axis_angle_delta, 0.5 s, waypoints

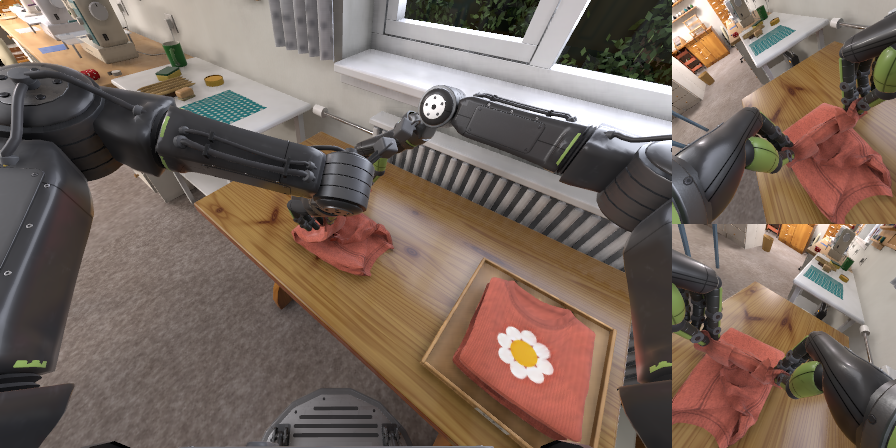R 561 -70 125, -18 15 -97, 61 79 1, 0, tips 15 39 124, 22 51 126, 5 49 126, -13 47 122, -28 49 110. L 458 15 124, 16 -16 -97, -73 -69 -1, 0, tips 16 -39 125, 21 -54 127, 5 -50 126, -13 -47 122, -28 -49 109. Base. Head 0 49. Camera 98 -7 514, 66 0 -75, 0 -100 -1

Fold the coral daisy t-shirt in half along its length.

right position: 0.2 0.5 -0.1; rotation: -0.94 0.31 0.14 0.3; thumb: 0.6 3.9 -2.2; index: -0.5 -2.7 -1.4; middle: 0.1 -1.4 -0.8; little: 0.0 0.0 0.0
left position: 0.3 0.5 -0.2; rotation: -0.93 0.37 0.02 0.3; thumb: 0.1 -2.2 -0.9; index: -0.1 1.7 -0.7; middle: 0.0 0.7 -0.4; ring: 0.0 0.0 0.0; little: 0.0 -0.1 0.0
base: -0.5 -0.7 0.0
